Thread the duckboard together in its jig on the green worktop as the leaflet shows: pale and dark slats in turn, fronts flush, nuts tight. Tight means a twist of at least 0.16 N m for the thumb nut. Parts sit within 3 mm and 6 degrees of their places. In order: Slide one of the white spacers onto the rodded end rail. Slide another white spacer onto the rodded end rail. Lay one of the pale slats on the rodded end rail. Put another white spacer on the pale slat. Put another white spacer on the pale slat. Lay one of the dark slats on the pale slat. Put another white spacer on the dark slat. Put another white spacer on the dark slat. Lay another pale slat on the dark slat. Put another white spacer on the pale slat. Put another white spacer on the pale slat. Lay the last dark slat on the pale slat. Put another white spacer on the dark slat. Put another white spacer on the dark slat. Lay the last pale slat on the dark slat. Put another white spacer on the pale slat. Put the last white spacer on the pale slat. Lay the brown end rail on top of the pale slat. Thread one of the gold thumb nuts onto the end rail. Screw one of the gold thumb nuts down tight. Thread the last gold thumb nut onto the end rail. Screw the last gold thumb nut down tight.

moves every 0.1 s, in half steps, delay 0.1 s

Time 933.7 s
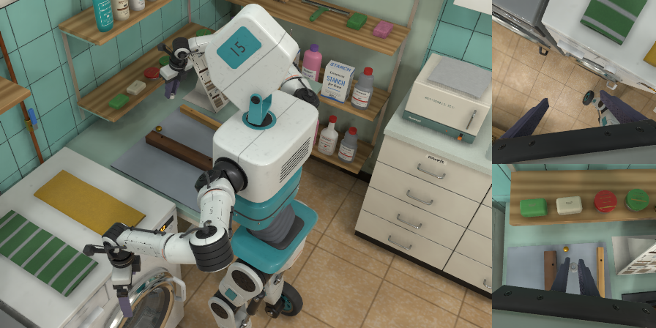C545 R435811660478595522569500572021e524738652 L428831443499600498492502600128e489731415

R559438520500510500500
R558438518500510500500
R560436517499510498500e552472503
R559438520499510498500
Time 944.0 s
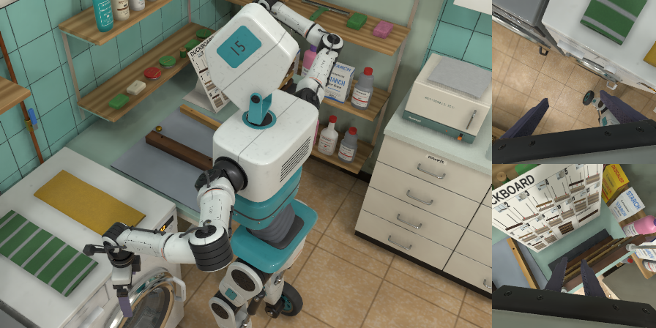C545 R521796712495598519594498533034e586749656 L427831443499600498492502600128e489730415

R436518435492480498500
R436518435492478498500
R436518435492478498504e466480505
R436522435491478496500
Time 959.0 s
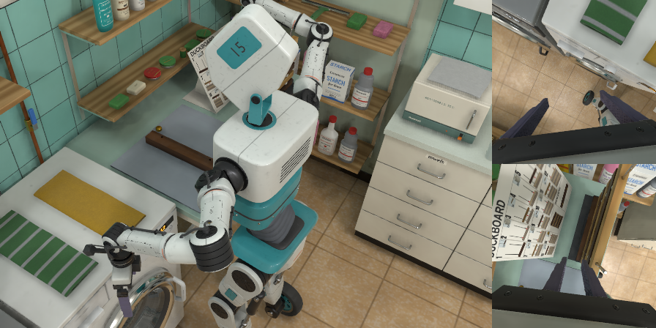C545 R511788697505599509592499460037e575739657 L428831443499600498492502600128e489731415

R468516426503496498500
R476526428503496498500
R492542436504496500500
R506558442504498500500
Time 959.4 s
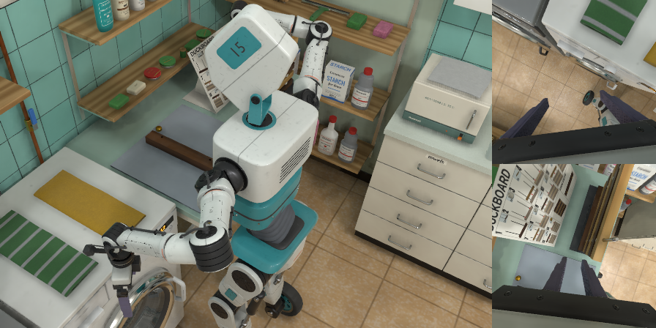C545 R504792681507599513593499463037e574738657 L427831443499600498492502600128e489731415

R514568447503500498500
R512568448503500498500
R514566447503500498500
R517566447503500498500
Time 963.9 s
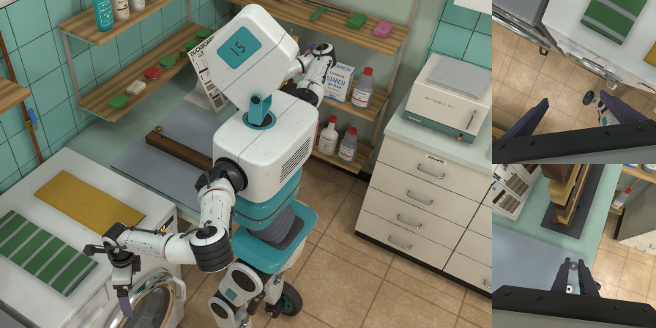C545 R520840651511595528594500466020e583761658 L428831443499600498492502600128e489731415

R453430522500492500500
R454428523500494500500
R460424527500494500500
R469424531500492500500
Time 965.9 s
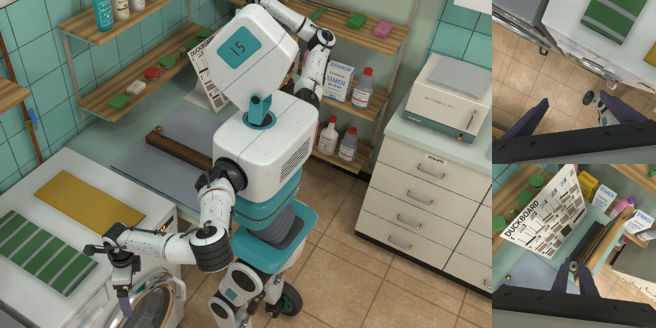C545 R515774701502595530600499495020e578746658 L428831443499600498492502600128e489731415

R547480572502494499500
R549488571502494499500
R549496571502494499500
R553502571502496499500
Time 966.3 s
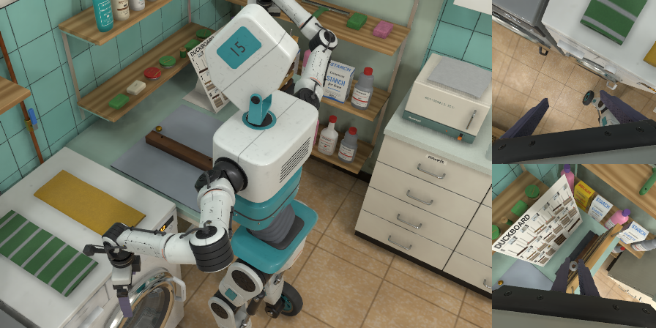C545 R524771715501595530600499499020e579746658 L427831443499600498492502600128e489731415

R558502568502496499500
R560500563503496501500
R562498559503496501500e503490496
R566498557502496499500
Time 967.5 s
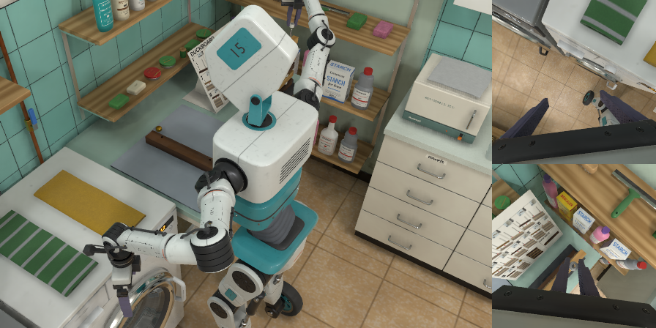C545 R558775745499595531600499506020e577744658 L428831443499600498492502600128e490732415

hold
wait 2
R499500498
R498502497
R500506496
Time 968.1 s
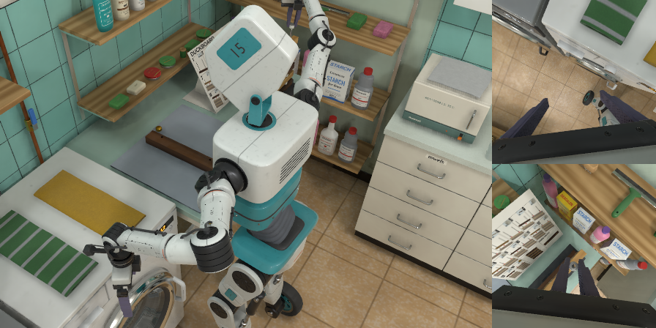C545 R558776745499595531600499506020e578745658 L428831443499600498492502600128e490731415

R501508497
R500508500
R498508501500498500500
R498508501
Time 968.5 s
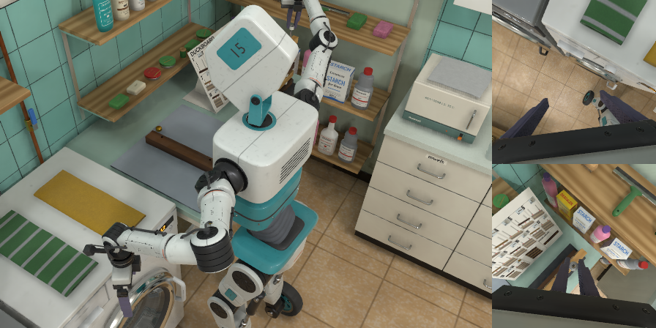C545 R558777745499595531600499506020e580746658 L428831443499600498492502600128e490731415

R500508500
R500510500
R500512500
R500512500
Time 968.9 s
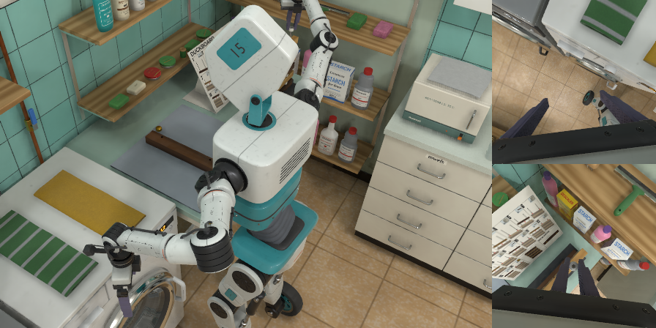C545 R558779745498595531600499507020e581747658 L428831443499600498492502600128e490732415

R500510500
R500510500
R500512500
R501512502
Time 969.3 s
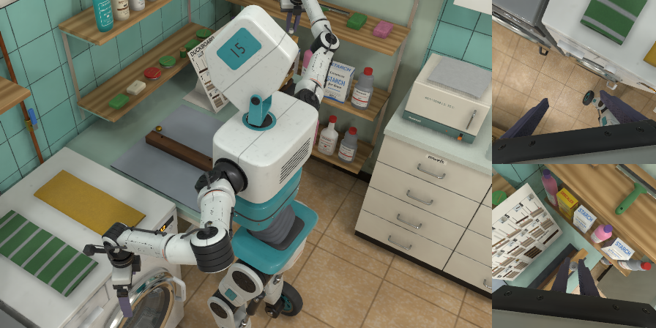C545 R558781745498595531600499507020e582748657 L428831443499600498492502600128e490731415

hold
hold
hold
R498506501
R500514500
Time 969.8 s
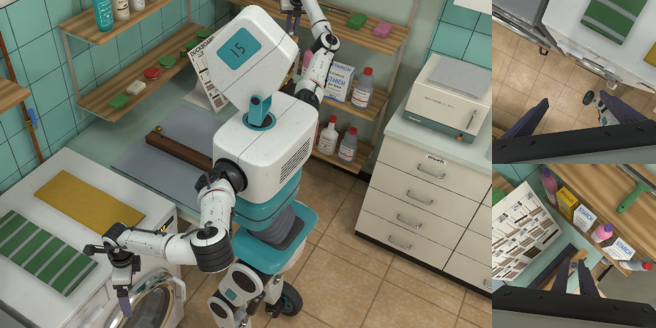C545 R558783745498595531600499507020e582749657 L428831443499600498492502600128e490732415

R500526500
R500536500
R500534500
R500526500
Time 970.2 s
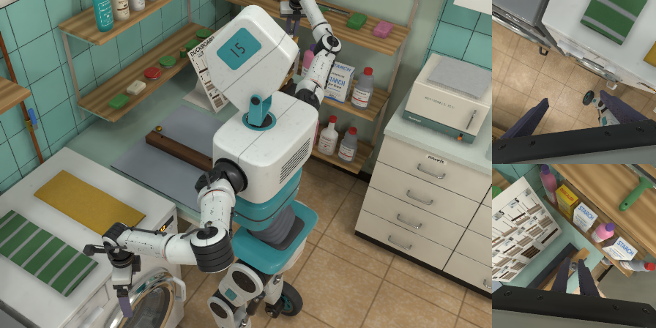C545 R558788745499595531600499507020e584752657 L428831443499600498492502600128e490732415

R500516500
hold
hold
R500500500
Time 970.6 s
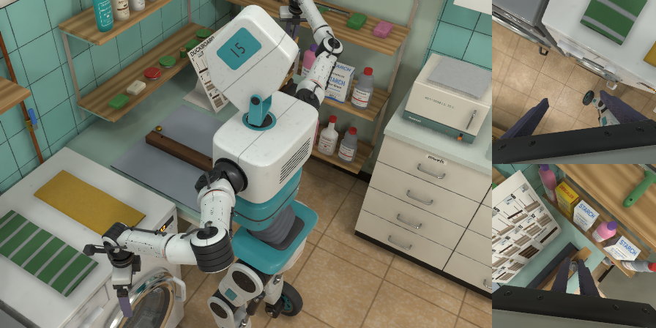C545 R558792745498595531600499507020e586753657 L428831443499600498492502600128e490731415

R500502500
R500504500500500500515
R500504500500500500514
hold
hold
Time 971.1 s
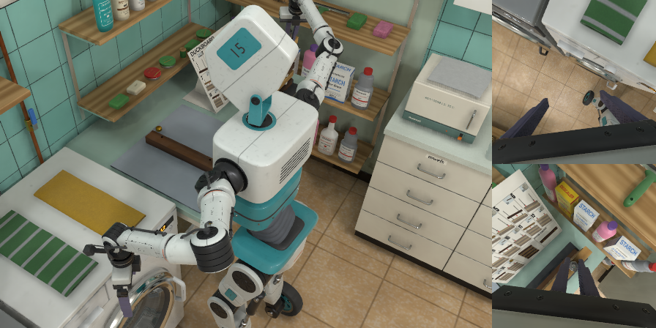C545 R558793745498595531600499507020e586754657 L428831443499600498492502600128e490731415

hold
hold
R501498497
R501492490
R502484478
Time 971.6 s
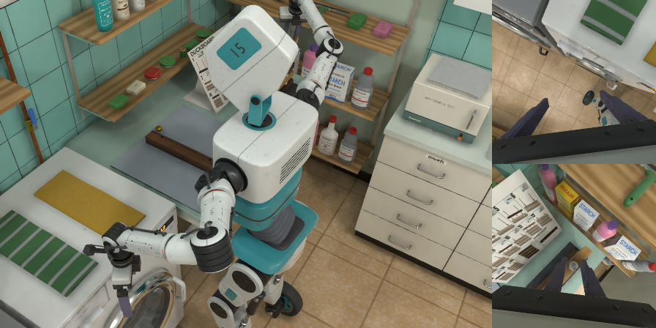C545 R558793744498595531600499507034e586754656 L428831443499600498492502600128e490731415

R504474466
R505468459
R505472463
R503484476
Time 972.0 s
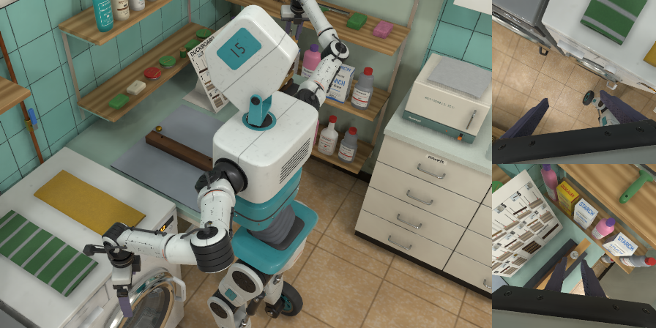C545 R558787737498595531600499507034e591756654 L428831443499600498492502600128e490731415

R500494488
R501498497
hold
hold
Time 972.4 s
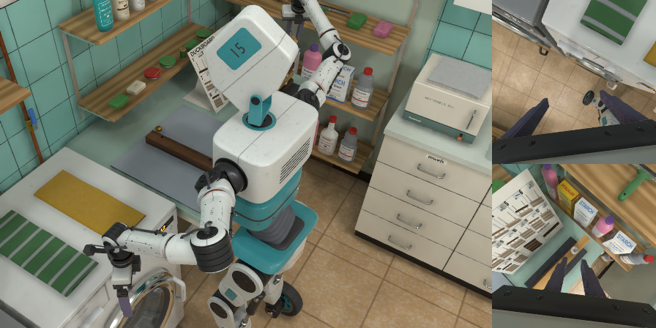C545 R559785734498595531600499507034e593756654 L428831443499600498492502600128e490731415

R481500490500502500500
R459500479497502499500
R440496469497502499500
R427492463496504500500
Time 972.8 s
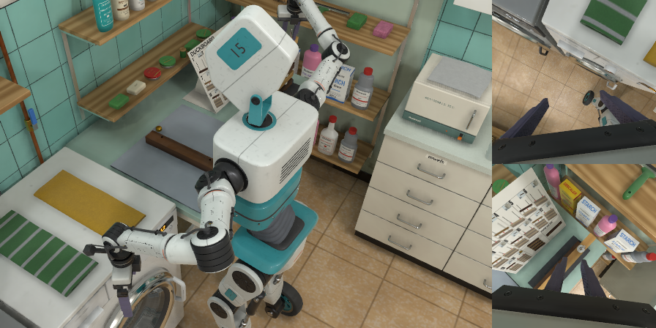C545 R553785732499595530600499506034e592756654 L428831443499600498492502600128e490731415

R419492458496504500500
R415494458496502500500e470476512
R415496458495502498500
R417498457494504501500
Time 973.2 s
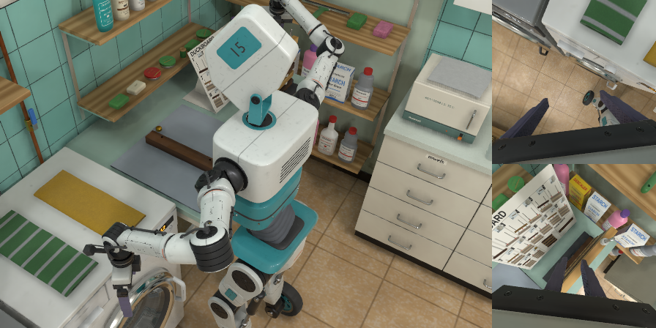C545 R535783723500596527600499503034e587752656 L428831443499600498492502600128e489731415

R424504449494504501500
R433504441494504501500
R443508431494504501500
R452512421494506501500
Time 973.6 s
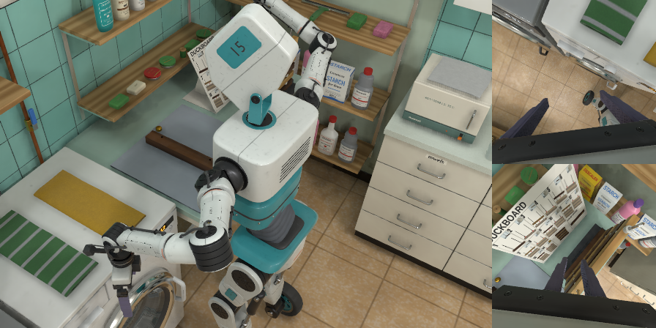C545 R520784713501597524600499500034e580749658 L427831443499600498492502600128e489731415

R455516420494506501500e493492499
R456516421494504501500
R455514420493504499500
R454516418493506499500
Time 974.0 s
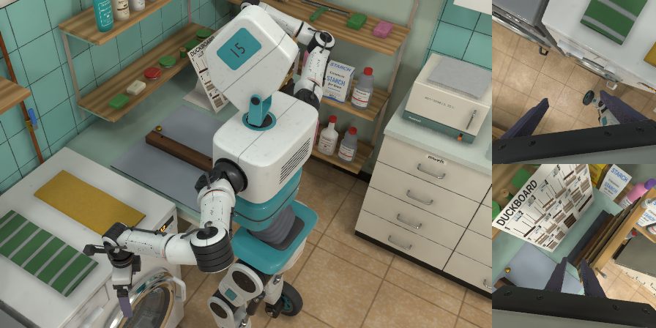C545 R509787694502598520600499496034e578748659 L428831443499600498492502600128e490732415

R461524421494506501500
R473534426494506501500
R488548429494508501500
R499560432494508501500
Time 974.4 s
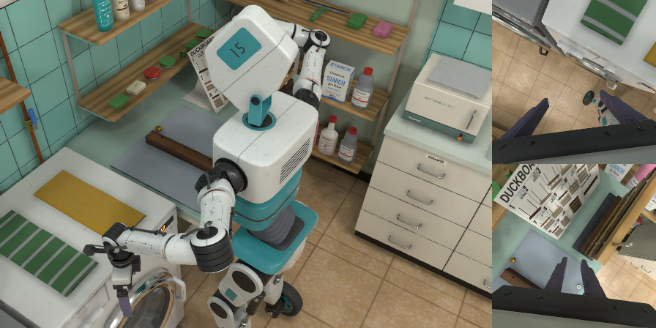C545 R501794677503599516600499491034e574748660 L428831443499600498492502600128e490731415

R506566433494508501500
R509566433494508501500
R511564432494508501500
R509564433494508501500e509508500
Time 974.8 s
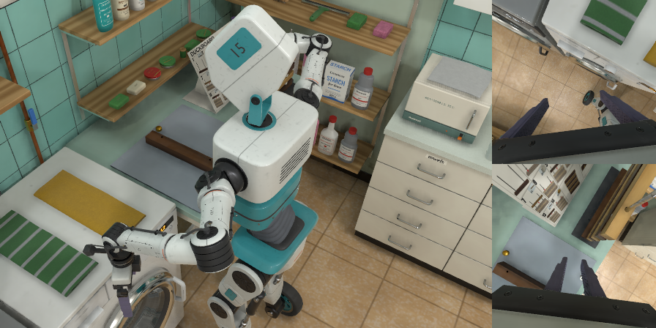C545 R503808662503599513599499484034e576752660 L428831443499600498492502600128e490731415

R509564433496508500500
R508564436496508500500
R513566440496506500500
R518566446497504502500
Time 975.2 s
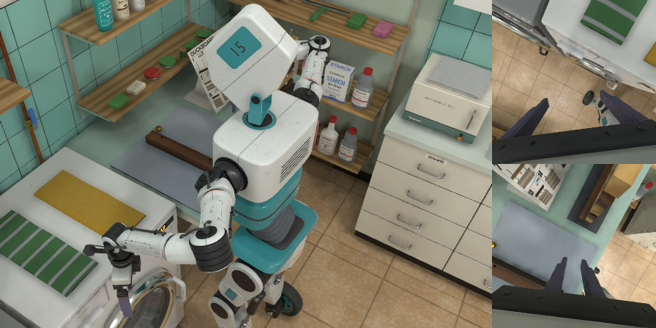C545 R505823647503599510598499478034e576754660 L427831443499600498492502600128e489731415

R525570450
R529572454
R530572456
R526570460
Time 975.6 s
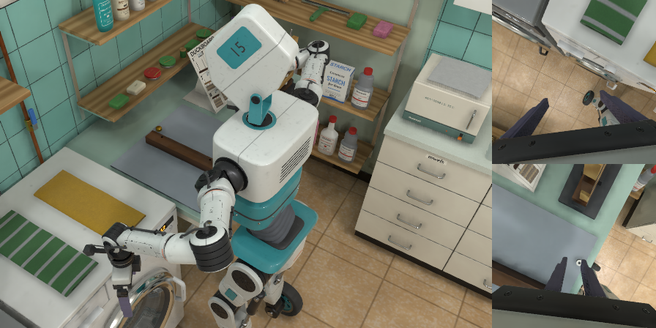C545 R510838637503600509597499477034e577759660 L428831443499600498492502600128e489731415

R518564474
R509556488e486510503
R503542496
R500526500
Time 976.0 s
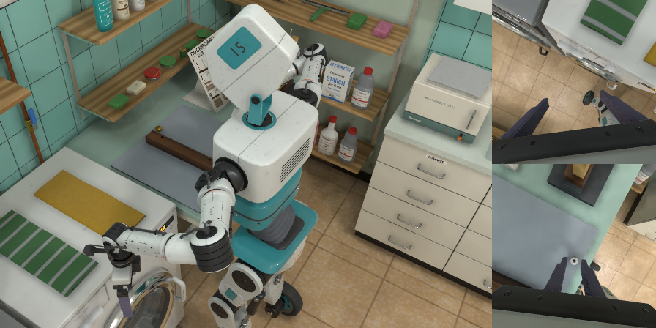C545 R514852632503600508597499477034e575763661 L428831443499600498492502600128e489731415

R502514499
hold
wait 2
R499504503
R499508503
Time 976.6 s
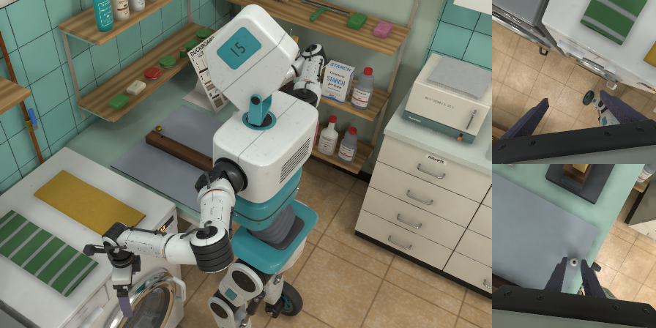C545 R514855632503600508597499477034e574764661 L428831443499600498492502600128e489731415

R501512502
R501514502
R500516500
R500516500
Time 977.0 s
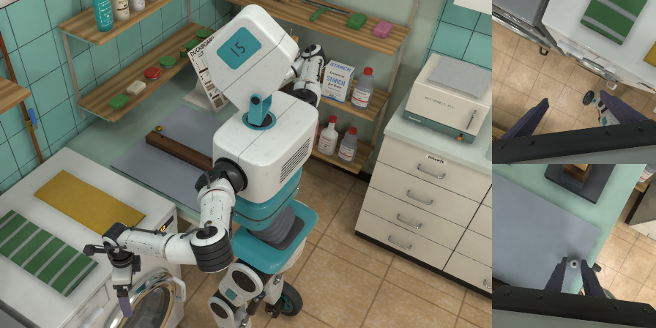C545 R514857632503600508597499477034e574764661 L428831443499600498492502600128e489731415

R501512502
R501508502
R500504500
hold
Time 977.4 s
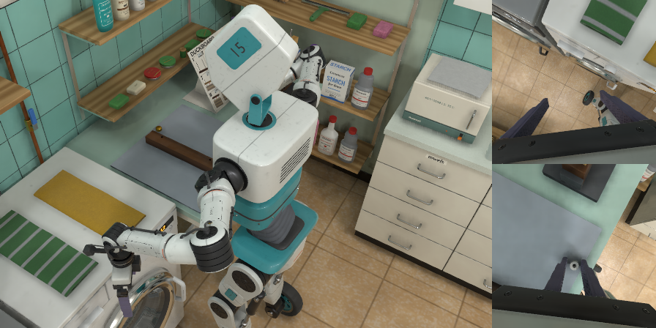C545 R514860632503600508597499477034e573765661 L428831443499600498492502600128e489731415

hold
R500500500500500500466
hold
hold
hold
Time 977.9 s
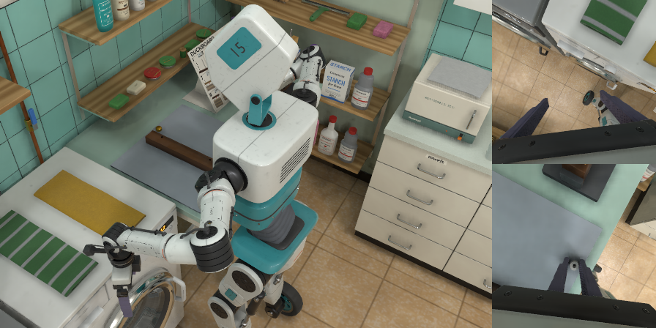C545 R514860632503600508597499477021e573765661 L428831443499600498492502600128e489731415

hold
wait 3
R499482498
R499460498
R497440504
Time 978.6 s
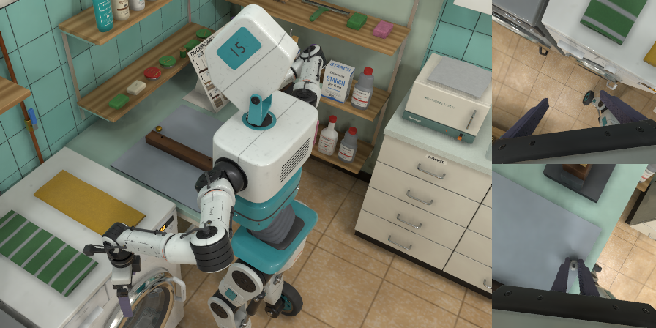C545 R514857632503600508597499477020e574765661 L427831443499600498492502600128e489731415

R491430509
R483426519501496497500
R475428530501494497500
R470430537500494500500
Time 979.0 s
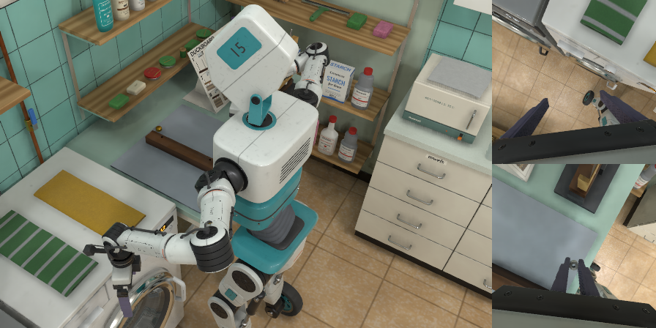C545 R511842635503600509598499479020e577761660 L428831443499600498492502600128e489731415

R468430538500496500500e494474501
R469432540500496500500
R470434542500494500500
R478434542500494500500
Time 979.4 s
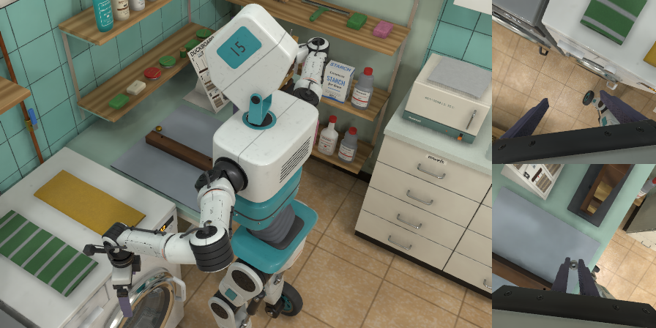C545 R504826644502600508599499483020e576756660 L427831443499600498492502600128e489731415

R487430542502496499500
R496430543502496499500
R502430545
R505430545500496500500
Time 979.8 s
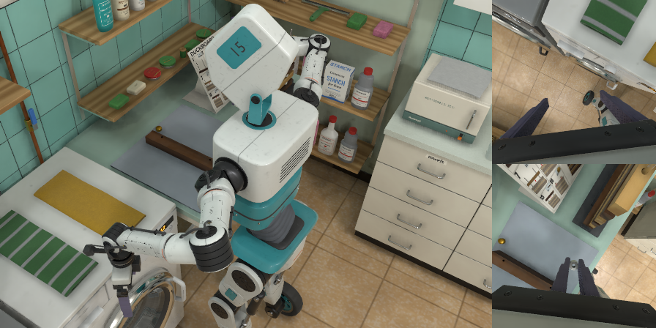C545 R502811653502600509599499486020e575753660 L427831443499600498492502600128e489731415

R502428545500496500500e503478496
R500428546502496499500
R500428546502496499500
R503430546500496500500
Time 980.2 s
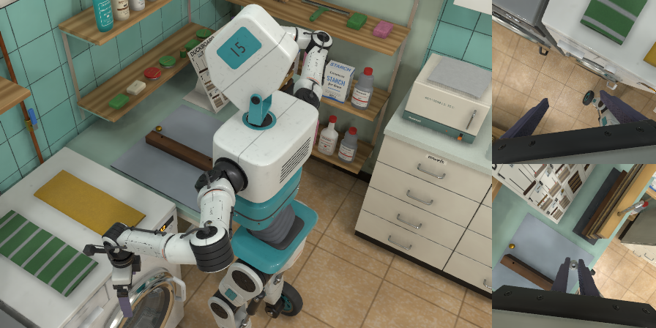C545 R502797662502600508599499489020e576749659 L428831443499600498492502600128e489731415

R505432545500496500500
R509438545502496499500
R517448548502496499500
R534460552502496499500
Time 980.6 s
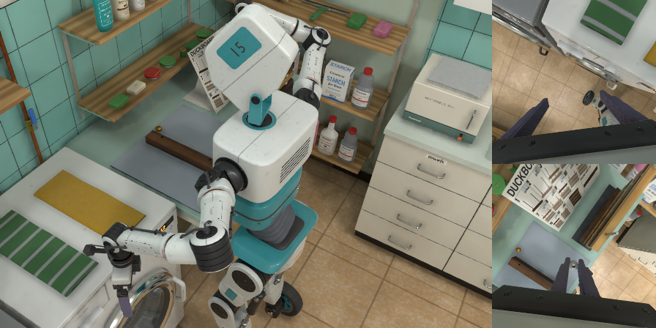C545 R504780673502600508600499493020e573745659 L427831443499600498492502600128e489731415

R549472555502496499500e529492491
R560478554503496501500e541486487
R563480552e543486483
R562484546500496500500e537490484
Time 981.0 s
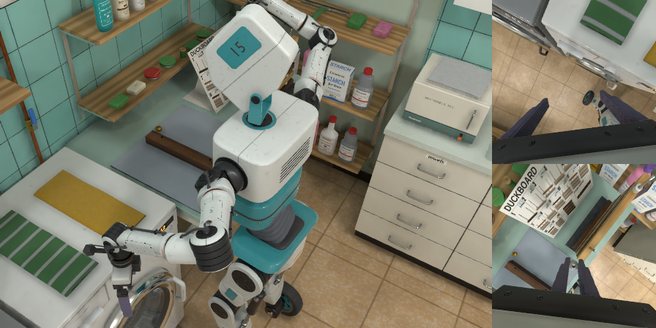C545 R515774685501600509600500496020e579743657 L428831443499600498492502600128e489731415

R556490540e532494487
R540504526502498499500
R522516515
R508520507
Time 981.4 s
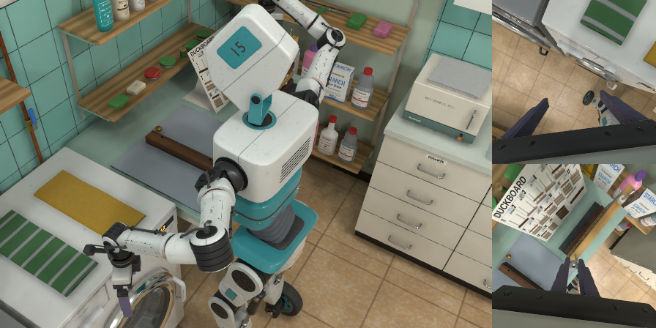C545 R526773692500600509600500498020e586742655 L428831443499600498492502600128e489731415

R501516502
R500510500
hold
hold
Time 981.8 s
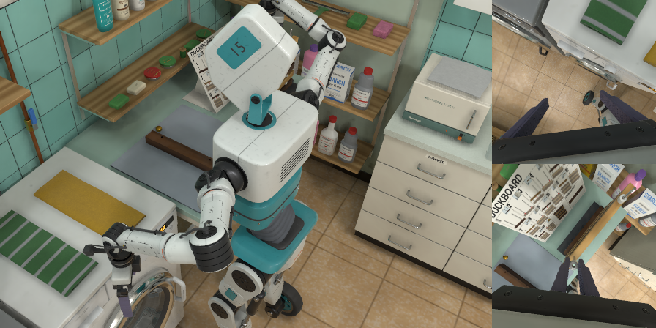C545 R526776693501600509600499498020e587744655 L428831443499600498492502600128e489731415

hold
R501500502
R504502503499500498500
R506506503
R505510502
R503512501
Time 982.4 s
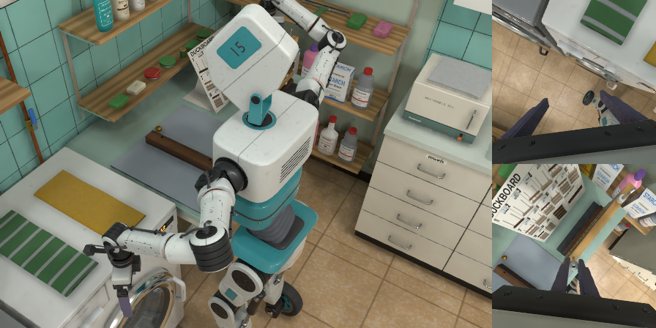C545 R527777693501600509600499498020e587745655 L428831443499600498492502600128e489731415

R500508500
R497506499
R497508499
R500510500
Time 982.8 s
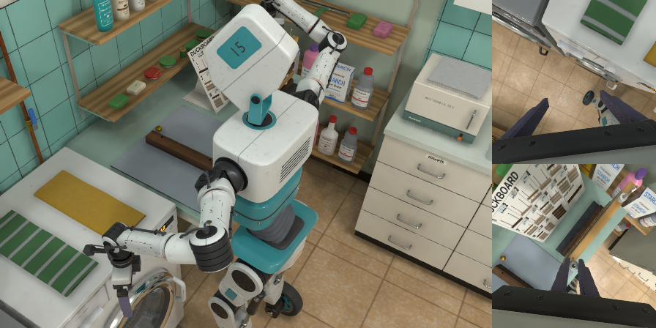C545 R527779693502600509600499498020e588746655 L428831443499600498492502600128e489731415

R503512501
R503512501
R501512502
R501512502
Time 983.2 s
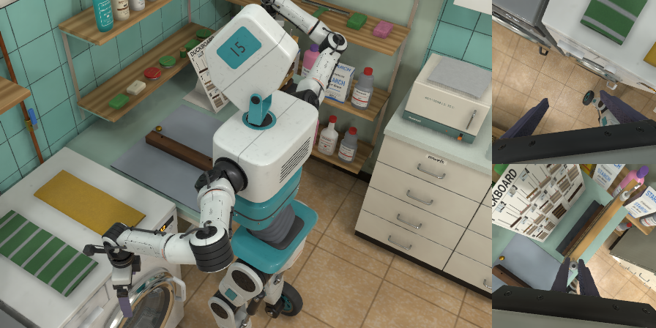C545 R527781693501600509600499498020e589747655 L427831443499600498492502600128e489731415

R501512502
R501512502
R501510502500500500500
hold
